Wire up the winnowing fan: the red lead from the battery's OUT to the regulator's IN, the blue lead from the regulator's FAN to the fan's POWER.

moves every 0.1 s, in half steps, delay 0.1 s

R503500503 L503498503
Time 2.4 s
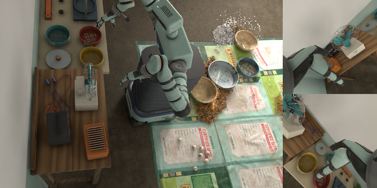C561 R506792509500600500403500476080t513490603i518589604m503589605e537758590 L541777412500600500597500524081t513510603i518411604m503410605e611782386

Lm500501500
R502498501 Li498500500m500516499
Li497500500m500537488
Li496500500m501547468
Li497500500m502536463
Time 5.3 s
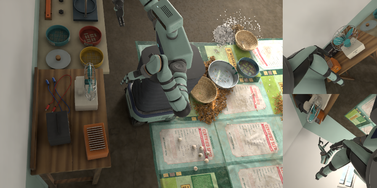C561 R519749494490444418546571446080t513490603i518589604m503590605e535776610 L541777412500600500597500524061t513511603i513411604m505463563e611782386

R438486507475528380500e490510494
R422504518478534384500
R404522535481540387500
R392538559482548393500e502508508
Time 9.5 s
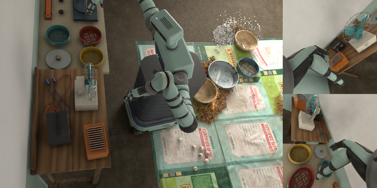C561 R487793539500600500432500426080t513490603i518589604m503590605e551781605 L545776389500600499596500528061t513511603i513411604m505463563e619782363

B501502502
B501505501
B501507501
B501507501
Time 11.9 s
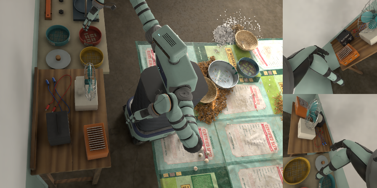C561 R486793509500600500436500423080t513490603i518589604m503590605e545781579 L550777362500600500595500532061t513511603i513411604m505463563e621782341

B502505501
B502504501
B501504501
B501503501
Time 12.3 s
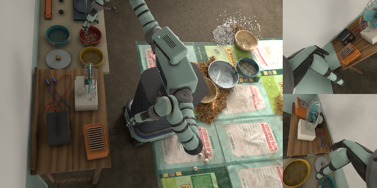C561 R485793506500600500436500423080t513490603i518589604m503590605e544781576 L550777359500600500595500532061t513511603i513411604m505463563e622782338

B501502501
hold
hold
hold
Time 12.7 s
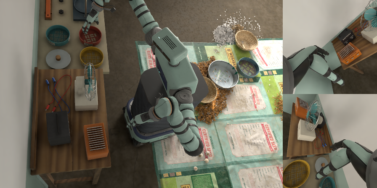C561 R485793505500600500436500423080t513490603i518589604m503590605e544781575 L550777358500600500595500533061t513511603i513411604m505463563e622782337

hold
hold
hold
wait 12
B500501503
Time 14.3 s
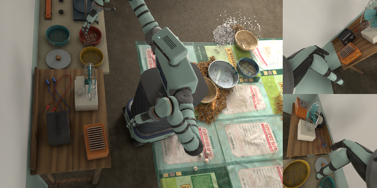C561 R485793505500600500436500423080t513490603i518589604m503590605e544781575 L550777358500600500595500533061t513511603i513411604m505463563e622782337

B500505514
B501511530
B501515541
B501516543
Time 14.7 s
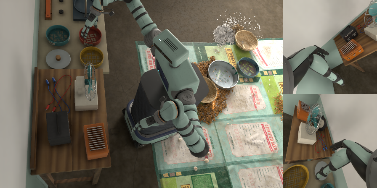C561 R484793489500600500443500418080t513490603i518589604m503590605e537781564 L561777348500600500592500540061t513511603i513411604m505463563e634782333

B501512533
B500506515
R499502513 B501501502
B504500498
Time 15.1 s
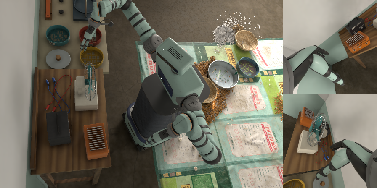C561 R485792476500600500448500415080t513490603i518589604m503590605e533781555 L570777340500600500589500546061t513511603i513411604m505463563e643782330

B507501498
B508502498
B506501498
hold
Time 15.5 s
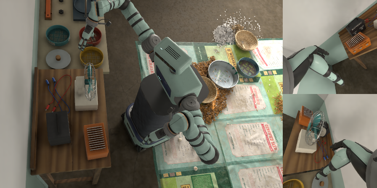C561 R482793475500600500447500415080t513490603i518589604m503590605e531781554 L566777338500600500589500545061t513511603i513411604m505463563e640782328

hold
hold
L502500501
hold
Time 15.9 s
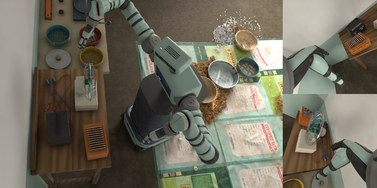C561 R482793477500600500447500415080t513490603i518589604m503590605e531781554 L566777340500600500589500545061t513511603i513411604m505463563e640782328

hold
hold
hold
hold
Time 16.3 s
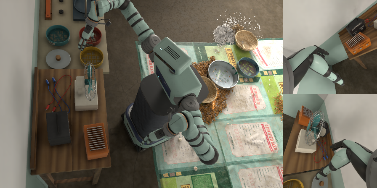C561 R482793476500600500447500415080t513490603i518589604m503590605e531781554 L566777339500600500589500545061t513511603i513411604m505463563e640782328

L502500501
hold
R502500501
hold
hold
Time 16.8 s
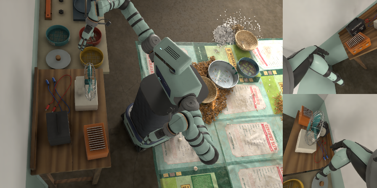C561 R482793476500600500447500415080t513490603i518589604m503590605e531781554 L566777339500600500589500545061t513511603i513411604m505463563e640782328

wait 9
B503499500
B514497500
B527494500
B535492499
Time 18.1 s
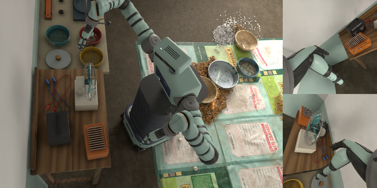C561 R479792476499600500447499415080t513490603i518589604m503590605e525781553 L563776339499600500589501545061t513511603i513411604m505463563e633782327

B535493501
B525495502
B511498498
B511503493
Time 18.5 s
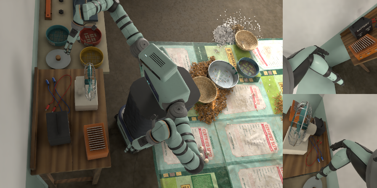C561 R463794469501600501447501415080t513490603i518589604m503590605e517782552 L547780332501600501589499545061t513511603i513411604m505463563e624781325

B522510486
B533515480
B542517478
B547517478
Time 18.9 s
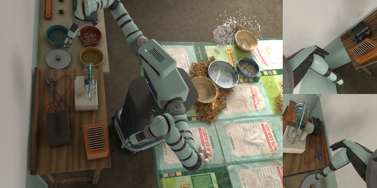C561 R462792472499600499444499417080t513490603i518589604m503590605e511781546 L541776332499600499591501542061t513511603i513411604m505463562e612782317

B544515479
R516492506 B536511483
L522496496 B522507490
hold
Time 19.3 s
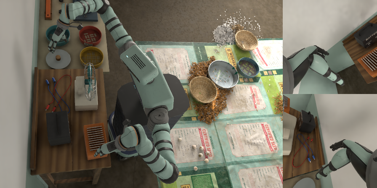C561 R445794468500600500439500421080t513490603i518589604m503590605e503781538 L515777323500600500593500536061t513511603i513411604m505463562e590782303

hold
hold
hold
hold
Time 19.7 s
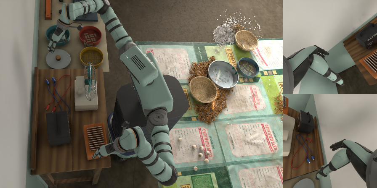C561 R445793467500600500438500421080t513490603i518589604m503590605e501781537 L514777322500600500594500535061t513511603i513411604m505463562e587782302

hold
hold
hold
hold
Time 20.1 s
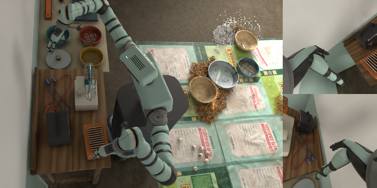C561 R445793466500600500438500421080t513490603i518589604m503590605e501781537 L514777321500600500594500535061t513511603i513411604m505463562e587782302

hold
L507512504500502500500t500496501i500504501
R503498497 L512524513500506500500t500495502i500505502
L511534524503512503500t500478504i500522504m500500498
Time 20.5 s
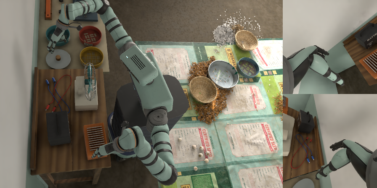C561 R445793466500600500438500421080t513490603i518589604m503590605e501781537 L515779322500600499594500534058t513509604i513413605m505463562e589783302

L507544533504518507500t500495500i500505499m501500500
L497550540508524508500t500498498i500502497
L482554547513530511500t500503496i499497493m500500501
L461556553516536512500t500497491i500501493
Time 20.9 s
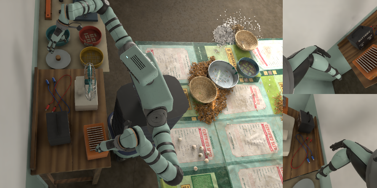C561 R445793466500600500438500421080t513490603i518589604m503590605e501781537 L513789331495600504598504519044t513500606i513423604m506463562e597785302

L444554559518538512500t500493487i500505491
L431548571519536509500t500490488i500508491
L425542579516532506500t500494499i500506499m500500499
L424536584511528503500t500501499i500500498m501500500
